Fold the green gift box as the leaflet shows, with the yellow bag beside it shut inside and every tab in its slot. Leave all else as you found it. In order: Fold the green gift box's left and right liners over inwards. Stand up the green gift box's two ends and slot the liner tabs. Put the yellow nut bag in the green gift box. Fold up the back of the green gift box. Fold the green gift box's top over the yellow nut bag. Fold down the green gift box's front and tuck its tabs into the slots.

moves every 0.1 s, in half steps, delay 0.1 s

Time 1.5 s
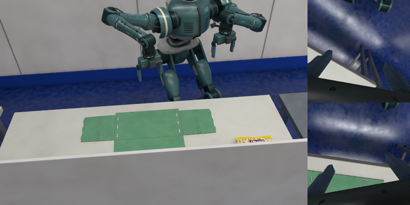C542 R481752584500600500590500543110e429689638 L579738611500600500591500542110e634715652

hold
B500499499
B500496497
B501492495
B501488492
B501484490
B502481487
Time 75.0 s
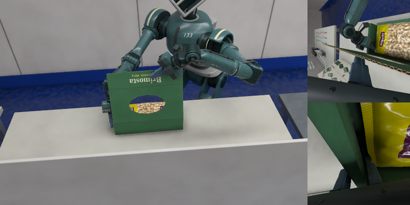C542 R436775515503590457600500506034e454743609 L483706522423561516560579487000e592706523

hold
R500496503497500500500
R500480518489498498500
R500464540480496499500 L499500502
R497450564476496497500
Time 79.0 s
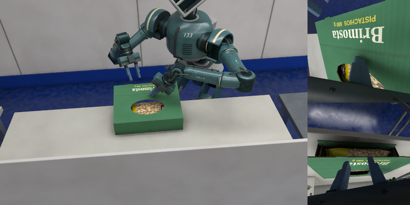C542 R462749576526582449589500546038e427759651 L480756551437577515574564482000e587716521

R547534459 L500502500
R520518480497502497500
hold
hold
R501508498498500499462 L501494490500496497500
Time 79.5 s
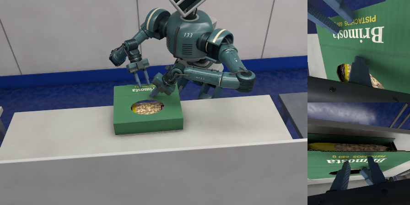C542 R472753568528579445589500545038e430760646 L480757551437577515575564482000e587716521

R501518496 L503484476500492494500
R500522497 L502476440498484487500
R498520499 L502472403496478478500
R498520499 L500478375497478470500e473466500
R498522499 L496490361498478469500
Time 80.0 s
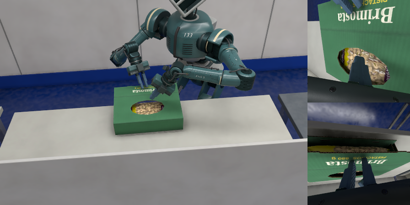C542 R472757567528579445589499545010e431763648 L481752538444583507582556490000e585713521

R500522500 L493510359498478469500
R500522500 L491528370498482472500
R500520500 L489550400499486480500
R500518500 L486564434498488487500
R502520501 L488568471
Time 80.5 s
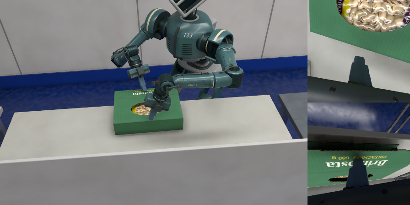C542 R472762567528578445589500545000e432766651 L479756505466594499594534505000e571711521

R500522503 L490560502498498499500
R500522503 L493540520e496508499
R502524504 L495518530
R500524503 L496504529
R500524503 L499502523
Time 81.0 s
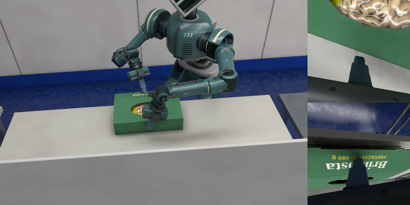C542 R472765567528578444589501545000e432767653 L477769504469595497595531508000e568714520

R500524500 L498500514
R501524498
R500524497 L499500502
R501524496
R501526493
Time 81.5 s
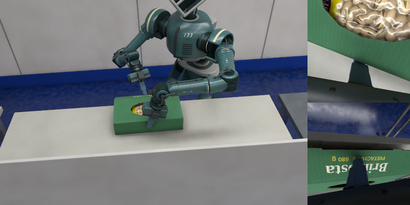C542 R472769566528578444589500545000e433768654 L477769508469595497595531508000e568714520

R502530489 L499502504
R502530489504500501500
R502528489
R503514487
R503502484 L498500506
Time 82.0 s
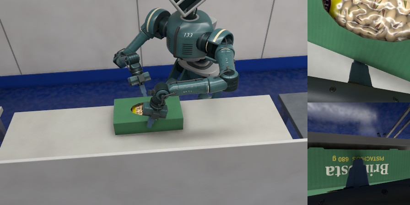C542 R472772563527578443589501545000e434769654 L477769508469595497595531508000e569714520

R503498479 L499500507
R504494474 L498500509
R504494471
R504498471
R504502474
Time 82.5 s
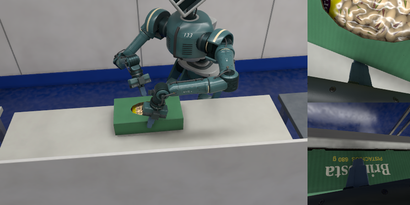C542 R472772560527580446589500545000e435768649 L477769508469595497595531508000e569714520

R504504480
R503510481
R503514481
R503514487
R504518490
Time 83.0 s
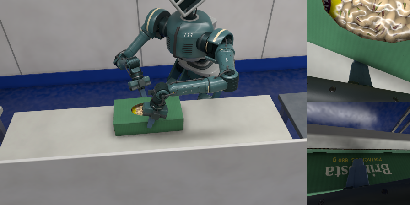C542 R473774557527579446589500545000e436768647 L477769507469595496595531508000e569714520

R502520494
R503520497
R502518501
R500516506
R499510507
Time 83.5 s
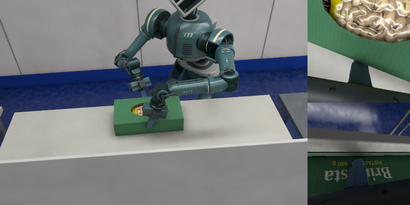C542 R473776557527579445589500545000e436770649 L477769507469595496595531508000e569714520

R499506507
hold
R502500501
hold
hold
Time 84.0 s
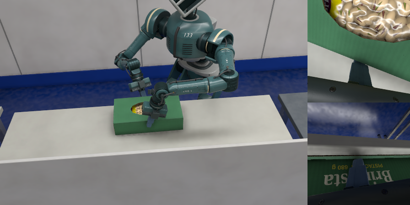C542 R473778559527579445589500545000e436770651 L477769508469595497595531508000e569714520

R500500500
hold
R499498507500500500540 L500502494500500500540
R499496520500500500540 L501502480500500500540
R494490534500500500540 L505494470501500498540
R490480545500500500540 L509480468501500498540
R483466547501502498540 L518460479499500502540
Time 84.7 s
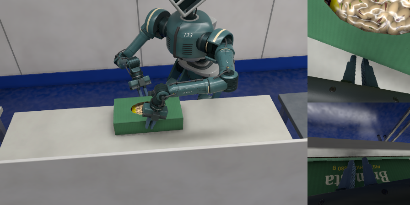C542 R472776563527579445589500545021e435770654 L477768505469595498595531508017e568714520

R475454544503506500540 L531438495496498502540
R466444536504510501500 L544422507493498499535
R460438531506514502500 L553414515490498499500e550460504
R459440528506516502500 L557418520490496499500e557460507
R461444527504516501500 L556430527491496498500
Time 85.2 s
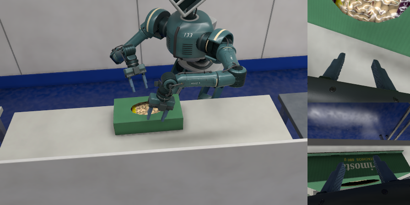C542 R465763574523580445592500538066e428764659 L487751504469595492595531507062e578708521

R462448522504514501500 L551442536492498493500
R463448518506514502500e473454500 L547450544492498493500
R471462512504510501500e475454505 L537466537494498495500
R488482505 L520486517
R497498500 L503498503
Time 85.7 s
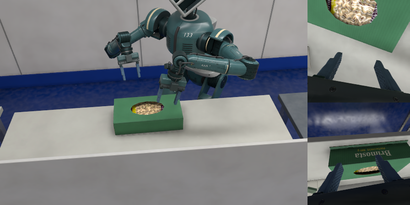C542 R455750580515583446597500526070e422754660 L500736514473595484596529508070e588701523

hold
hold
hold
hold
hold
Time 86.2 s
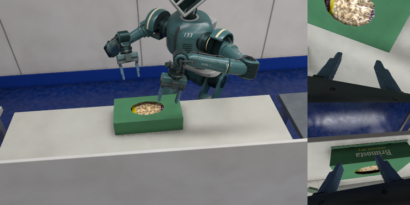C542 R455749580515583446597500526070e421753660 L500736514473595484596528508070e588701523

hold
hold
hold
hold
hold
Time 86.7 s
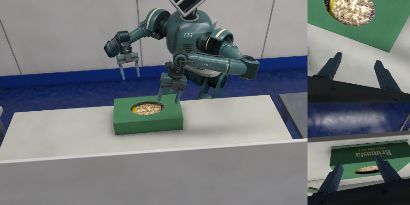C542 R455749580515583446597500526070e421753660 L500736514474595484596528508070e588701523

done
